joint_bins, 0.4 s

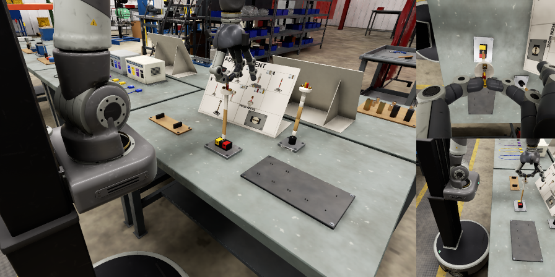R joints -16 2 -12 113 -20 73 -22, 513 35 269, 4 1 -100, 99 10 4, 2, tips 0 -15 157, 30 100 174, 0 10 159, -30 100 173. Torso joints 710. Camera -52 -535 504, 56 66 -50, 77 -64 2

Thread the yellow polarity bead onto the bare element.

127 128 129 130 129 124 132 0 128 128 128 128 128 128 128 128 128 128 128 128 128
